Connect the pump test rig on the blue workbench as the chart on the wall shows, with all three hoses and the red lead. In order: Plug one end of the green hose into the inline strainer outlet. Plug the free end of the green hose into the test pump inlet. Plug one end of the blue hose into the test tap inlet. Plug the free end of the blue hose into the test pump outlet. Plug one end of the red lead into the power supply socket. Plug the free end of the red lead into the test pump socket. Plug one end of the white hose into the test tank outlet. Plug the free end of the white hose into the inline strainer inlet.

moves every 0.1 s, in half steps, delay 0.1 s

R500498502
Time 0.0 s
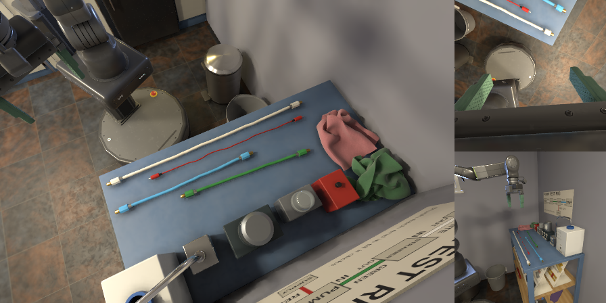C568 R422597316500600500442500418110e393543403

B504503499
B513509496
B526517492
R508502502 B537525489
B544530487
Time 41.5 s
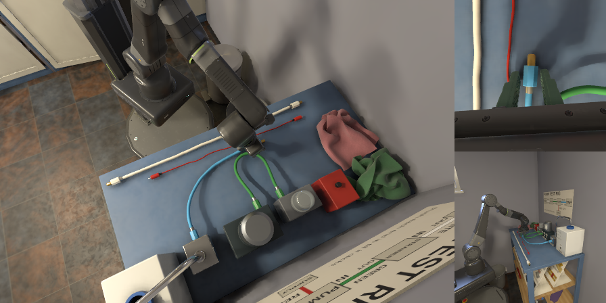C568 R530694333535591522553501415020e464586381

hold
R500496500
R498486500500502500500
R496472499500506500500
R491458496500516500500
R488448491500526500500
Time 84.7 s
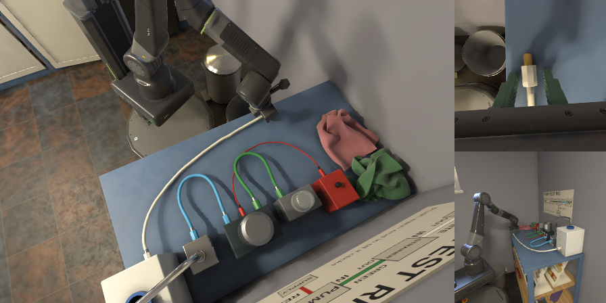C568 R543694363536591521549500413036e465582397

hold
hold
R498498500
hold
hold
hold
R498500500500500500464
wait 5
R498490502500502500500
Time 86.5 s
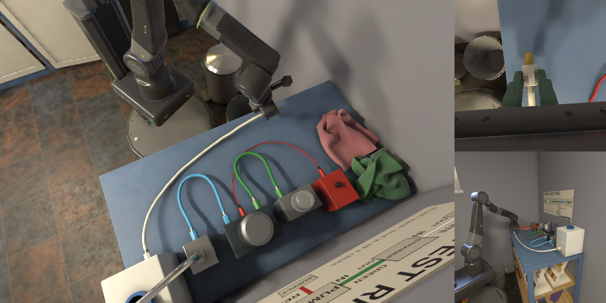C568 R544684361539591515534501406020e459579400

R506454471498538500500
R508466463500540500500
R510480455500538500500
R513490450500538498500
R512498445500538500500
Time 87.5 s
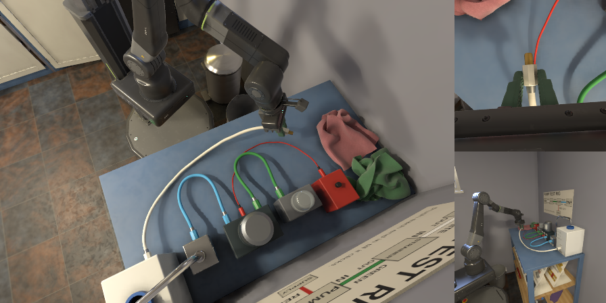C568 R550677334539591485463501407020e464582396

R511500441498538500500
R508500442500538500500
R508502442500538500500
R508502442498538500500
R508502442498538500500
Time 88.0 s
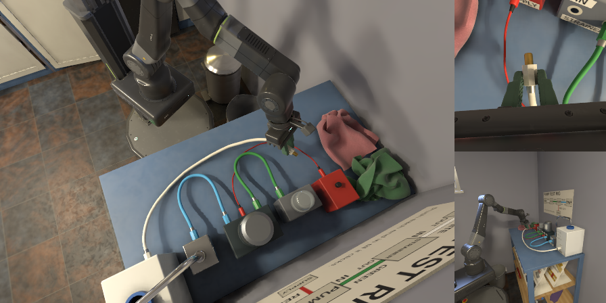C568 R553678318531591472433500426020e472586390

R506504444500538500500
R506514446500538500500
R503526447500536500500
R502530455498530500500
R499526469498522500500
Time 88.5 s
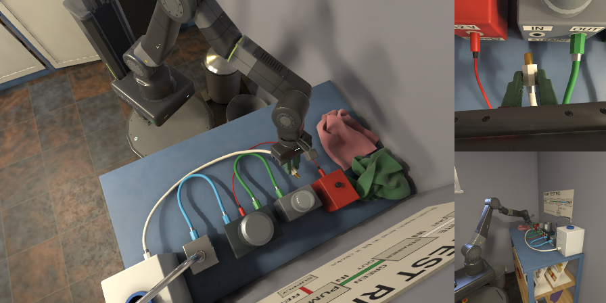C568 R555683303520591464412500452020e481594382

R499516485498512500500
R499506496500504500500
hold
hold
R498498502
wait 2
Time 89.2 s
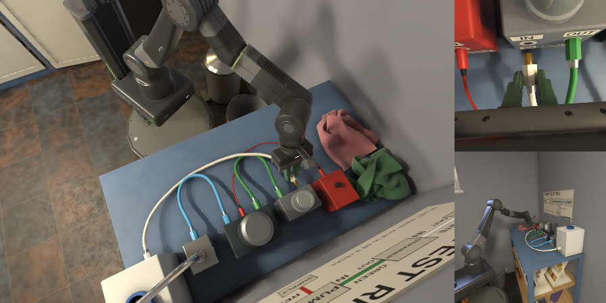C568 R555685301518591463410500457020e482596381

R501498494
R503498484
R507500479
R508500481
R508498481
R508496481
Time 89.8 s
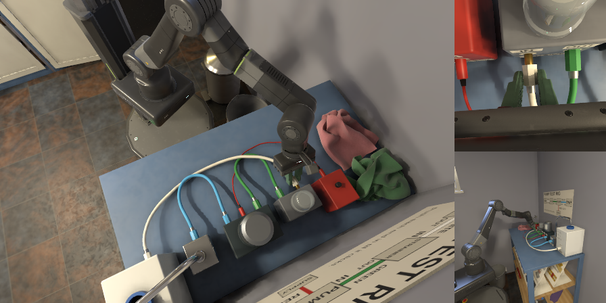C568 R556686297518591463410500457020e484598378

R509496479
R508496481
R508496483
hold
R501496494
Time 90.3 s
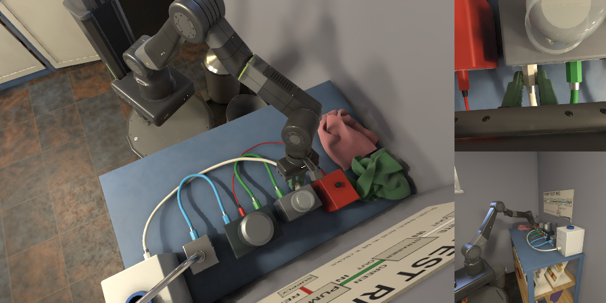C568 R558686294517592464410500457020e486601376

R500496498
R497496503
R497496505
R494496507
hold
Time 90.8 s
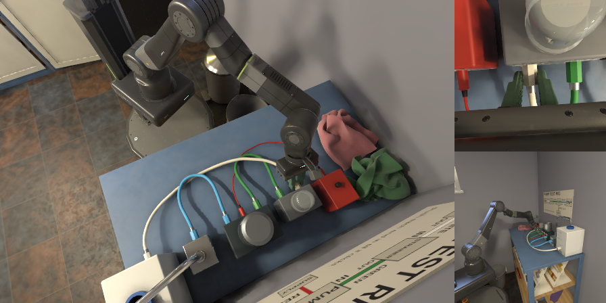C568 R558686294518591463410500457020e485600377

R495496505500502500500
hold
hold
R496496507502500500518
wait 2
R497496503
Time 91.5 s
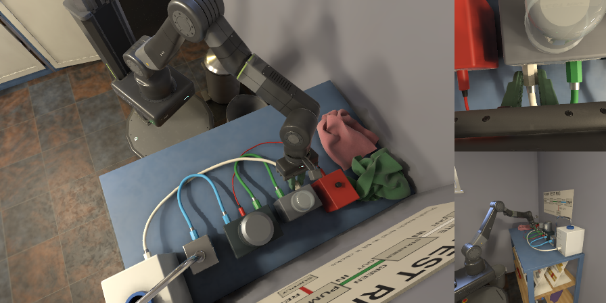C568 R558686295518591463410500457038e485599377

R498498500
R497490503
R494474511
R487452524498500500500
R477432538
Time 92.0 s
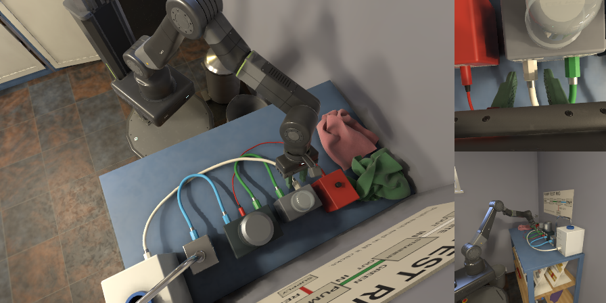C568 R557682297518591463410500457038e483596379

R454426549496504499500
R433432555491506496500
R419440552487508493500
R412446546487510495500
R409452543487510495500
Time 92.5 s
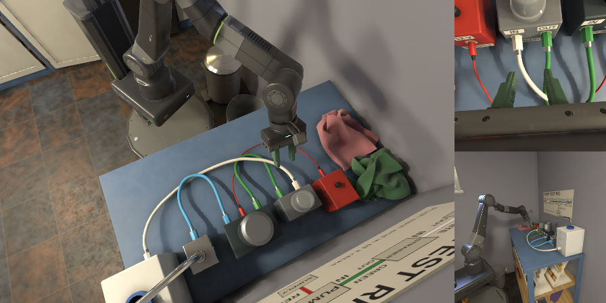C568 R541664309519587455408500461038e462581395

R409456543485510495500
R411458542485510495500
R418460539486510497500
R435468527488506497500
R458476515492504498500
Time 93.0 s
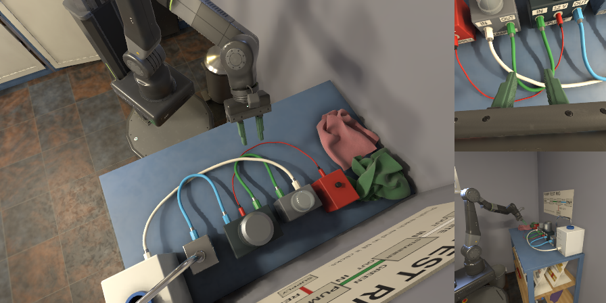C568 R518653320519579442405500470038e439573409

R478488505
hold
R498500500
hold
hold
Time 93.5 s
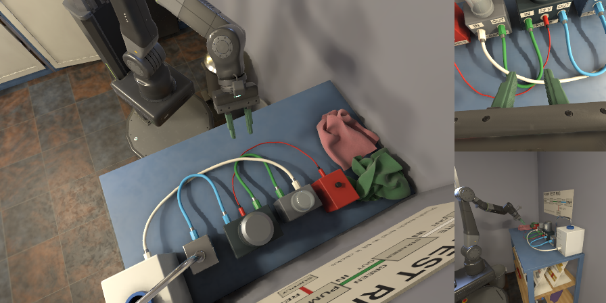C568 R514651321518578440404500471038e437573410

hold
hold
hold
hold
hold
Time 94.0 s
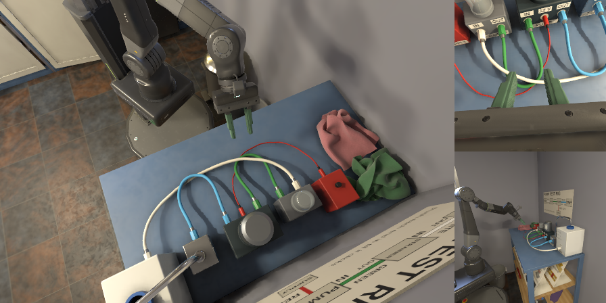C568 R514651321518578440404500471038e437573410

done
